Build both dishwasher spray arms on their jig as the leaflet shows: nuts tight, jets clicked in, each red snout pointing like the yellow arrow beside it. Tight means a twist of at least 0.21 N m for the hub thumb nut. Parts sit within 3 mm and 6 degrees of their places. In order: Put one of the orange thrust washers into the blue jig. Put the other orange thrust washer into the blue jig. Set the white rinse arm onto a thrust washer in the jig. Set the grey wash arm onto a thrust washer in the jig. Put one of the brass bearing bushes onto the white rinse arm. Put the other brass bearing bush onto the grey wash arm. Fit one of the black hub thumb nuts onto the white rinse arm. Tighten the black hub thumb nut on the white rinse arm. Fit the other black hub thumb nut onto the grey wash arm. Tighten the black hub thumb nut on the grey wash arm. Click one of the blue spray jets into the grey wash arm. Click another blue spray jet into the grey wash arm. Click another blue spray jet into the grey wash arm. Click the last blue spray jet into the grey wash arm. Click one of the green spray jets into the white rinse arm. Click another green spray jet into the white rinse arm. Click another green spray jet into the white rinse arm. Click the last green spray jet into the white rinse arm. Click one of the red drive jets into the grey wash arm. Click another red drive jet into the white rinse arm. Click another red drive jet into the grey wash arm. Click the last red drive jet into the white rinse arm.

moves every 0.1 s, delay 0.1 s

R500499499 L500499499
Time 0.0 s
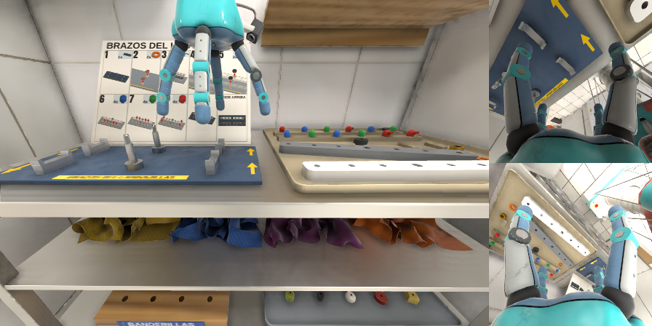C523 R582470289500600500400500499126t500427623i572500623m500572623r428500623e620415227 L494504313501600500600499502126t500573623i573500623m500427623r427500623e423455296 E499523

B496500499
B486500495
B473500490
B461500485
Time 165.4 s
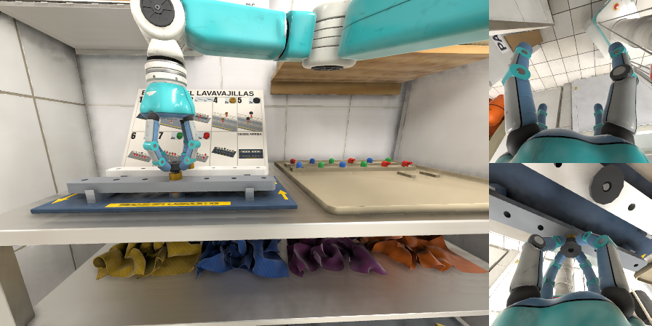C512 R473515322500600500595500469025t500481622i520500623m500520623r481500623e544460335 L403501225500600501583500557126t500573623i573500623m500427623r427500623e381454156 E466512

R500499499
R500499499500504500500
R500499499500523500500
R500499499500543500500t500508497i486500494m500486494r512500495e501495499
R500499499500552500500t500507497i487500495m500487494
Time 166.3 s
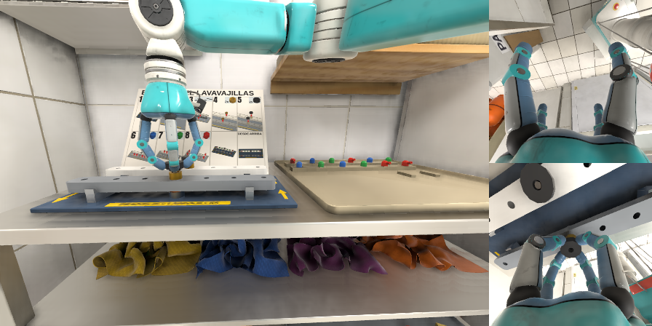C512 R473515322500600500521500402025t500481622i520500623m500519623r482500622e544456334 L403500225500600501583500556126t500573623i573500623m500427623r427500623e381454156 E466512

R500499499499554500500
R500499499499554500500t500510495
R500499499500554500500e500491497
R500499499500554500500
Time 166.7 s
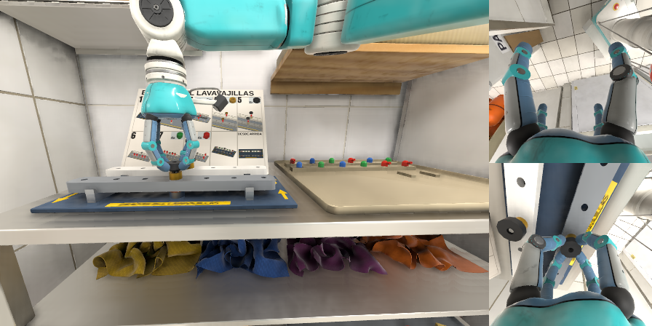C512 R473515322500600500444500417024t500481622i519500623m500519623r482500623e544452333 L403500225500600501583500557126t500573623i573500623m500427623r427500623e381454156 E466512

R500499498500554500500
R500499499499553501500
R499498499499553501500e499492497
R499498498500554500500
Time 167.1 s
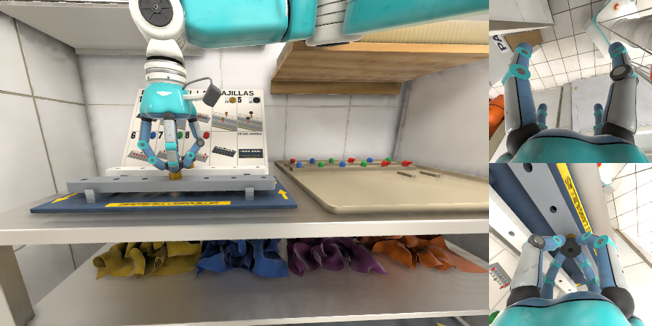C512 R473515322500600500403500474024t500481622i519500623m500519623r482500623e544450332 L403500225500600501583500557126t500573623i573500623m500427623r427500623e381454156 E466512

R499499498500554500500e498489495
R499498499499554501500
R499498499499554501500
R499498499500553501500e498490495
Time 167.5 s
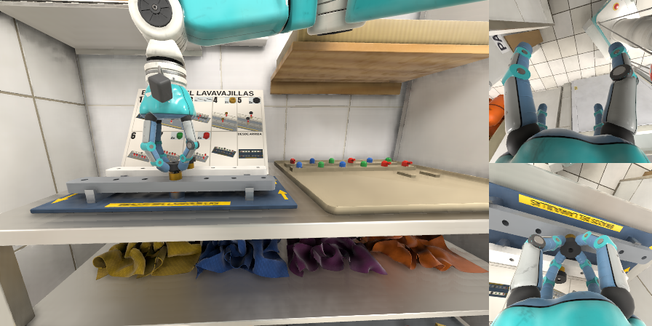C512 R473516322500600500415500553024t500481622i519500623m500519623r481500623e543446330 L403501225500600501583500557126t500573623i573500623m500427623r427500623e381454156 E466512

R499498499500554500500
R499498499499554500500e497489494
R499498499499554501500
R499498499500554501500
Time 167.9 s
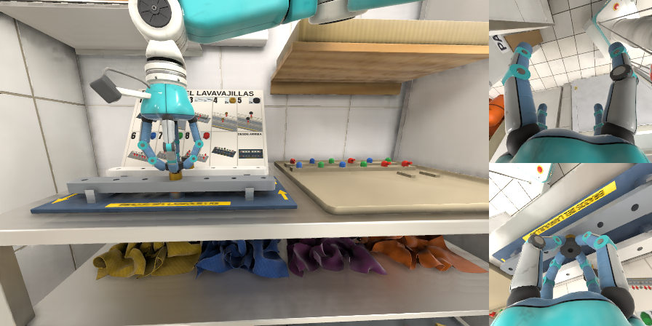C512 R473516322501600499490501599024t500481622i519500623m500519623r481500623e542441327 L403501225500600501582500557126t500573623i573500623m500427623r427500623e381454156 E466512

R499498499500554500500e496488492
R499498499500554500500
R499498499500551501500
R499498499500531501500
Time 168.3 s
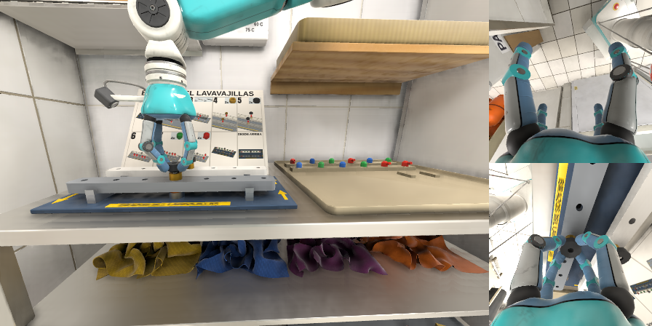C512 R473516322501600500565500576024t500481622i519500623m500519623r481500623e541436324 L403501225500600501583500557126t500573623i573500623m500427623r427500623e381454156 E466512

R499498499500511500500
hold
Ri484500493m501483492r516500492
Rt500507497i488500495m500487494r512500494
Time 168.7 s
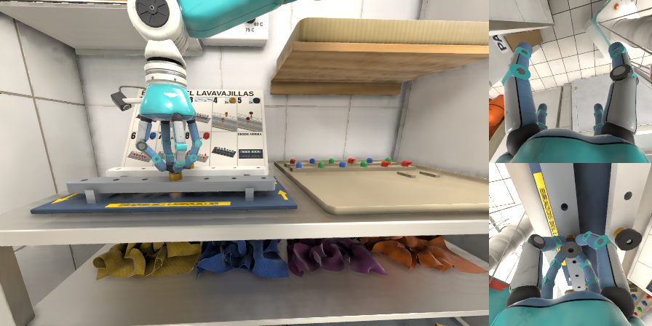C512 R473516322501600500578500562024t500481622i519500623m500519623r481500623e541436324 L403501225500600501583500556126t500573623i573500623m500427623r427500623e381454156 E466512

Rt500503499i496500498m500496498r504500498
Rt500499500i501500500m500501500r499500500
Rt500498500i502500500m500502500r498500500
Rt500496500i503500500m500503500r497500500
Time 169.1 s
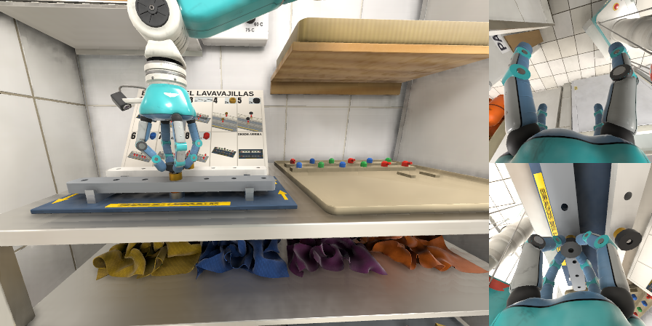C512 R473516322501600500578500562027t500481622i520500623m500521623r480500623e541436324 L403501225500600501583500556126t500573623i573500623m500427623r427500623e381454156 E466512

Rt500496500i504500500m500503500r496500500
Rt500496500i505500500m500505500r495500500
Rt500497500
Rt500497501m500502500
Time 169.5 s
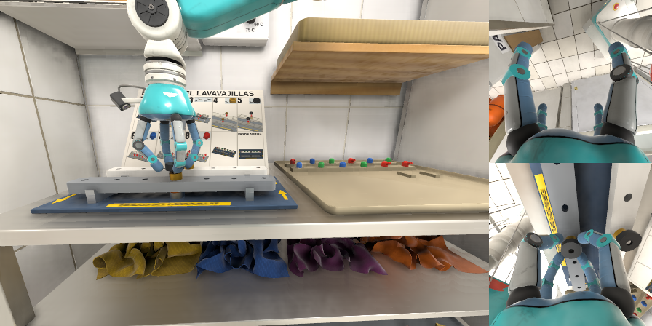C512 R473516322500600500578500563035t500476622i524500623m500525623r476500623e541436324 L403501225500600501583500557126t500573623i573500623m500427623r427500623e381454156 E466512

hold
R501498500500496500500
R501499500500477500500e502503502
R501499500500457500500
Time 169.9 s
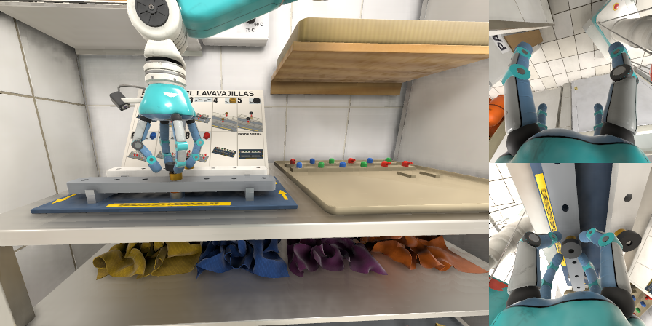C512 R473516322500600500573500568040t500473623i526500623m500527623r474500623e541436324 L403501225500600501583500557126t500573623i573500623m500427623r427500623e381454156 E466512

R500499499501448500500
R500498499501446500500e503510507
R501498500500445500500
R501498500500445500500e503510506
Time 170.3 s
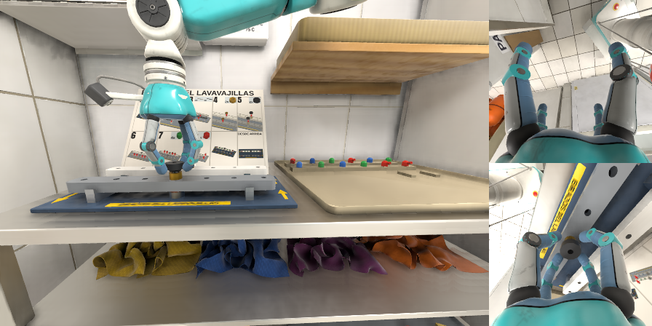C512 R473516322500600500515500599040t500473623i526500623m500527623r474500623e542440327 L403500225500600501582500557126t500573623i573500623m500427623r427500623e381454156 E466512

R500499500500445500500
R500498499501446500500
R501498499501446500500e502509505
R501498499500446500500
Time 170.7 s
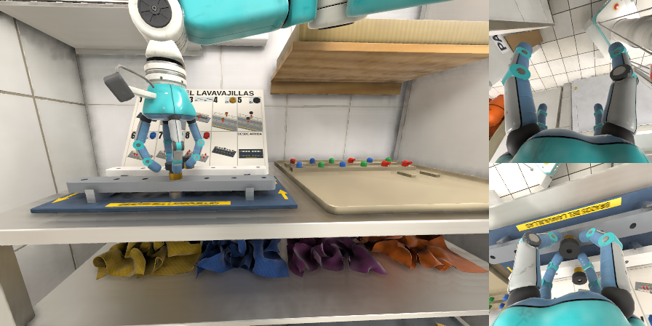C512 R473516322500600500430500571040t500473623i526500623m500527623r474500623e544446330 L403500225500600501583500556126t500573623i573500623m500427623r427500623e381454156 E466512

R500499499500446500500e501509504
R500499500501445500500
R501498500501445500500
R501498499501446500500e501507503
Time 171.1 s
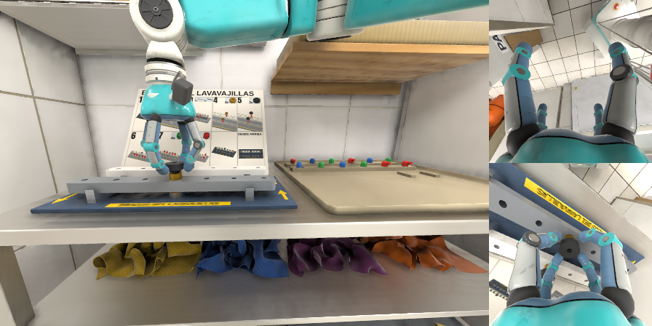C512 R473516322500600500400500507040t500473623i526500623m500527623r474500623e544449332 L403501225500600501583500557126t500573623i573500623m500427623r427500623e381454156 E466512

R500498499501446500500
R500498499500446500500
R501499500500445499500e500507502
R501498500501446500500
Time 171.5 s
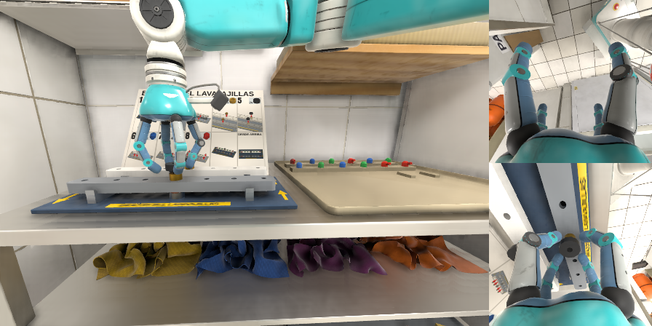C512 R473516322500600499434500425040t500473623i526500623m500527623r474500623e544453333 L403501225500600501583500556126t500573623i573500623m500427623r427500623e381454156 E466512

R500498499501446500500
R501498499501446500500e500506502
R500498499500446500500
R500498499500445500500
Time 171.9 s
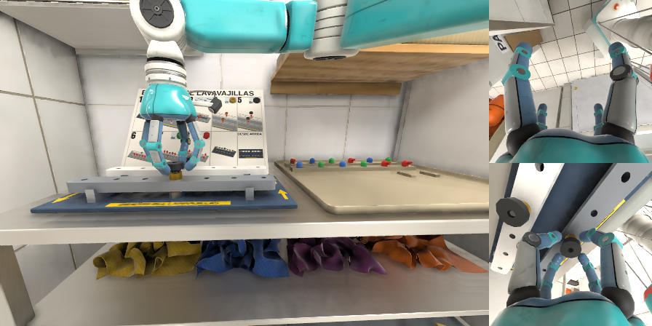C512 R473516322500600500510500400040t500473623i526500623m500527623r474500623e544456334 L403501225500600501582500557126t500573623i573500623m500427623r427500623e381454156 E466512

R500499499501446500500e499505501
R501499500501446500500
R501498499501445500500
R501498499500449500500t500505500i496500500m500495500r504500500
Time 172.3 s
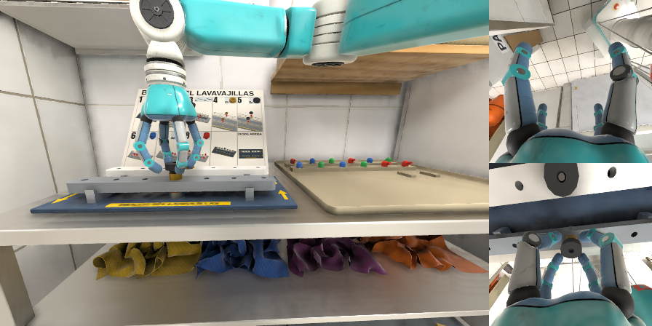C512 R473516322500600500580500440040t500473623i526500623m500527623r474500623e544459335 L403501225500600501583500557126t500573623i573500623m500427623r427500623e381454156 E466512

R500498499500469500500t500506500i495500500e499501500
R500498500500489500500t500506500m500495500r504500500
Rt500506500i495500500m500494500r505500500
Rt500506500i495500500m500494500
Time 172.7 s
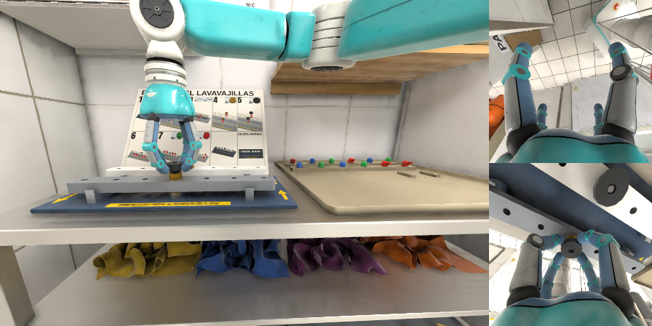C512 R473516322500600500597500474029t500480623i522500623m500522623r478500623e544460335 L403501225500600501583500557126t500573623i573500623m500427623r427500623e381454156 E466512

Rt500501500i495500500m500499500r505500500
Rt500503499i498500500m500497499r501500500
Rt500507497i492500497m500490496r507500497
Rt500511495i486500493m500483493r513500494
Rt500514493i482500491m500480490r517500492
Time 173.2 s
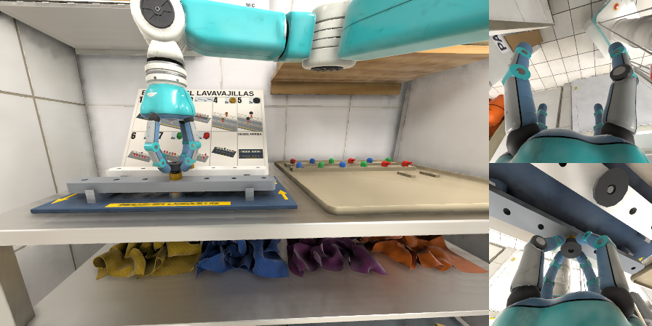C512 R473516322500600500597500474025t500482624i520500623m500520624r481500623e544460335 L403501225500600501583500557126t500573623i573500623m500427623r427500623e381454156 E466512

Rr516500492
R500498499500504500500t500513494i484500492
R500498499500523500500m500482491
R501498499500543500500
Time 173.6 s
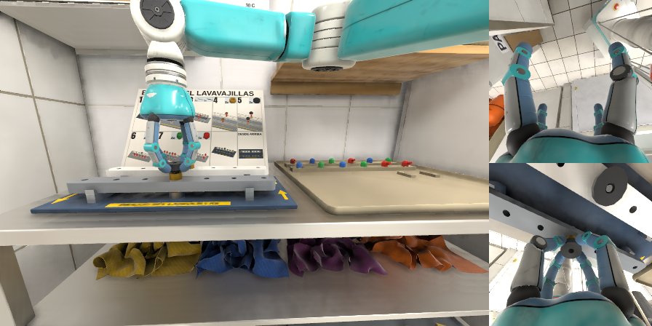C512 R473516322500600500595500467024t500482623i519500623m500520624r481500623e544460335 L403501225500600501583500557126t500573623i573500623m500427623r427500623e381454156 E466512

R501498499500552500500e500492498
R500498499500554500500
R500498499500555500500
R500498499500554501500
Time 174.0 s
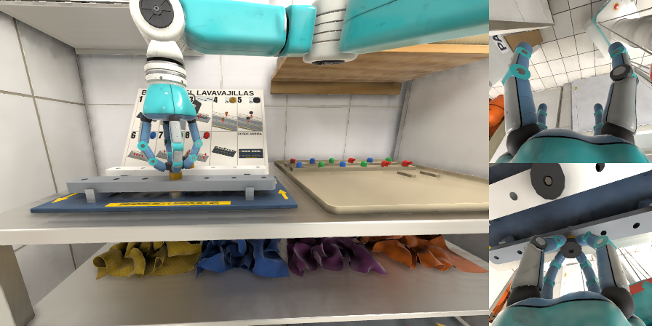C512 R473516322500600500545500411024t500482623i519500623m500520624r481500623e544457334 L403500225500600501583500556126t500573623i573500623m500427623r427500623e381454156 E466512

R500498499499555501500e501492498
R500498498499555500500
R500498498500555500500
R500498498500554500500e499491497
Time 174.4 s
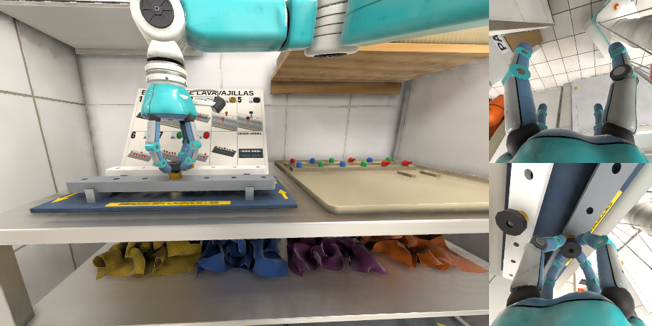C512 R473516322500600500455500411024t500482624i519500623m500520623r481500623e544454333 L403500225500600501583500557126t500573623i573500623m500427623r427500623e381454156 E466512

R500498498499554501500
R499498498499555501500
R499497498499554500500e498490496
R499497498500554500500
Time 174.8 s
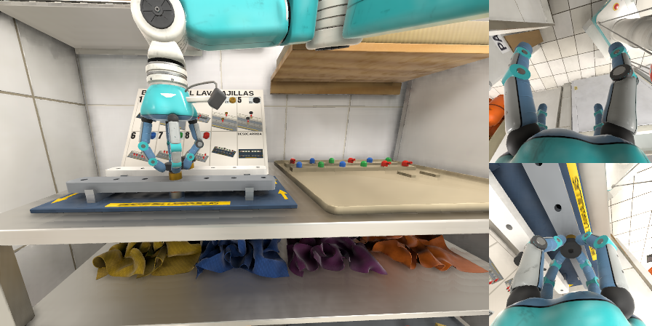C512 R473516322500600500404500472024t500482624i519500623m500520623r481500623e544450332 L403500225500600501582500557126t500573623i573500623m500427623r427500623e381454156 E466512

R499497498500554501500
R499497499499554501500
R499497499499554501500e498489495
R499497499500555500500
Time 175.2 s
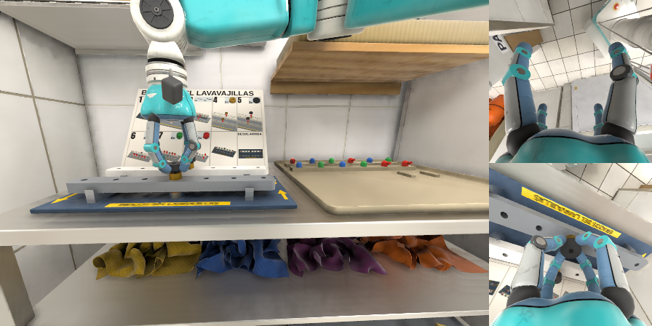C512 R473516322500600500414501550024t500482624i519500623m500520623r481500623e544447330 L403500225500600500583500556126t500573623i573500623m500427623r427500623e381454156 E466512

R499497499500555500500
R499497499500554501500e498490495
R499497499500554501500
R499497499500555501500e497488493
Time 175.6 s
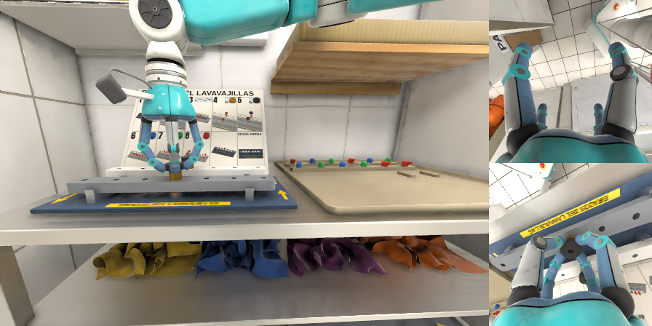C512 R473516322500600500478500598024t500482624i519500623m500520623r481500623e543443328 L403501225500600501583500557126t500573623i573500623m500427623r427500623e381454156 E466512

R499497500500554501500
R499497500500554500500
R499497500500555500500e496488492
R499497500500551501500
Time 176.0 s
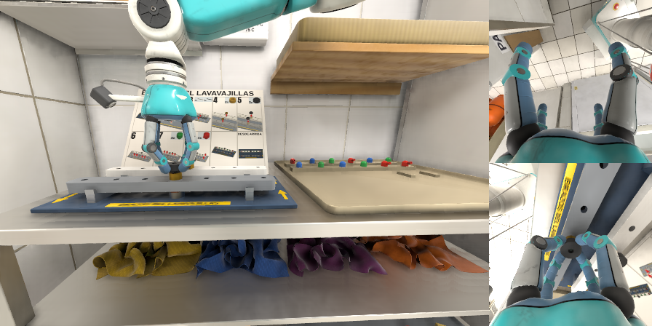C512 R473516322501600500557500582024t500482624i519500623m500520623r481500623e541438325 L403500225500600501583500556126t500573623i573500623m500427623r427500623e381454156 E466512

R500497500500532501500
hold
hold
hold
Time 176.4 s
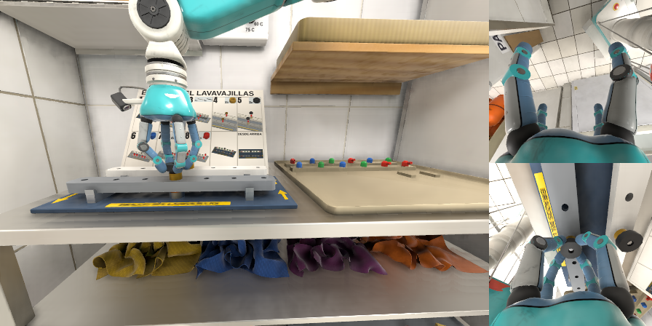C512 R473516322500600500577500563025t500482624i520500623m500520624r481500623e541436324 L403501225500600501583500556126t500573623i573500623m500427623r427500623e381454156 E466512

Rt500507497i492500496m500491496r508500496
Rt500501500i499500500m500499500r501500500
Rt500498500i501500500m500501500r499500500
Rt500497500i503500500m500502500r498500500
R500498499t500496499i504500499m500503499r497500499
R500498499t500493499i506500499m500506499r493500499
Ri505500500m500505500r494500500
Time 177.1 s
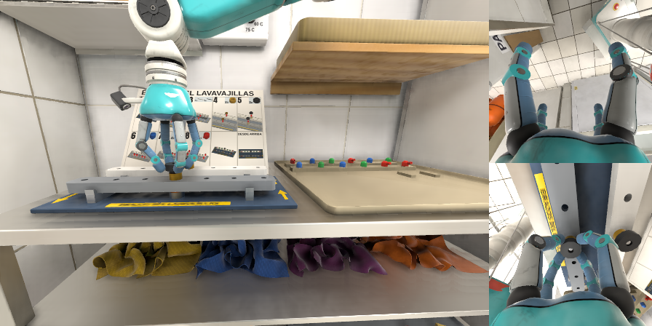C512 R473516322500600500577500563032t500478623i523500623m500523623r477500623e541436324 L403501225500600501583500557126t500573623i573500623m500427623r427500623e381454156 E466512

Rt500497500m500503500r497500501
hold
hold
R501499499500488500500
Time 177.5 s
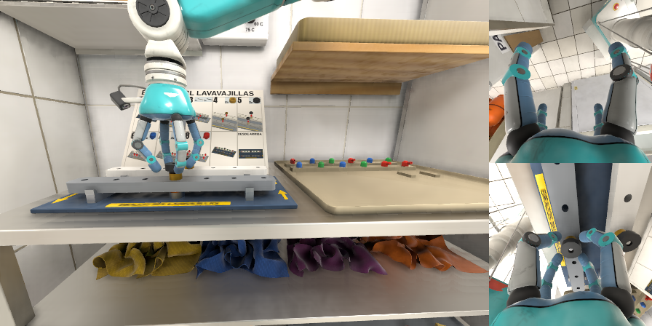C512 R473516322500600500577500563040t500473623i527500623m500527623r473500623e541436324 L403501225500600501583500557126t500573623i573500623m500427623r427500623e381454156 E466512

R501499499500466500500e501506504
R501499500501451500500
R500498500501447500500
R501499500501446500500e502512507
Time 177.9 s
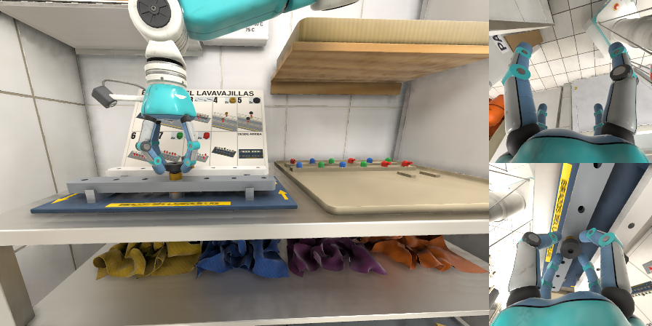C512 R473516322500600500524500597040t500473623i527500623m500527623r473500623e542440327 L403501225500600501583500556126t500573623i573500623m500427623r427500623e381454156 E466512

R500498500500446500500
R500498499500446500500e501509505
R501499499501446500500
R501498499501445500500
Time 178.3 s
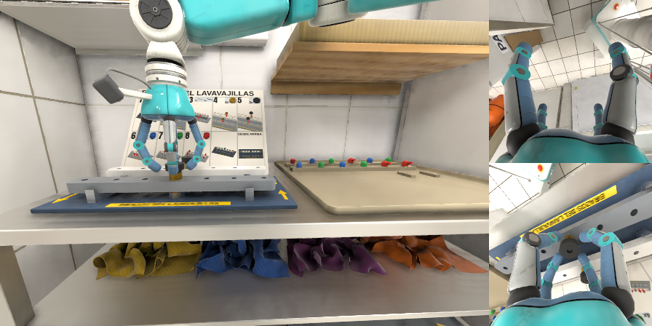C512 R473516322500600500446500584040t500473623i527500623m500527623r473500623e543444329 L403501225500600501582500557126t500573623i573500623m500427623r427500623e381454156 E466512

R501498499501445499500
R500498500501446500500e500508503
R500498499500446500500
R500498499500446500500
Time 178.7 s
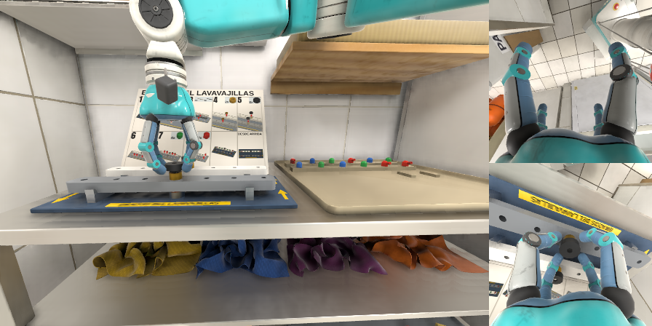C512 R473516322500600500401500517040t500473623i527500623m500527623r473500623e544448331 L403500225500600501583500556126t500573623i573500623m500427623r427500623e381454156 E466512

R501499500501446500500e500507503
R501499500501446500500
R500498499501446500500
R500498499500446500500e500507502
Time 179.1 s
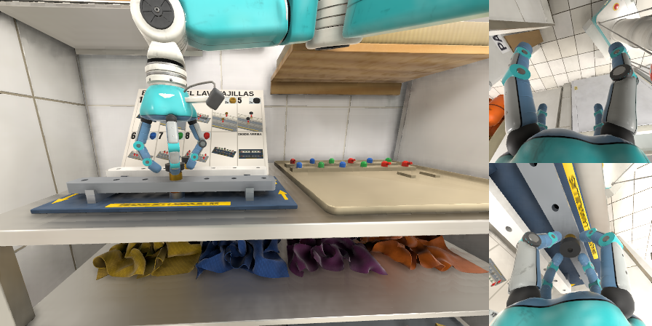C512 R473516322500600500420500440040t500473623i527500623m500527623r473500623e544453333 L403501225500600501582500557126t500573623i573500623m500427623r427500623e381454156 E466512

R500498500501446500500
R501498499501445500500
R501498499501446500500e500506502
R500498500501446500500
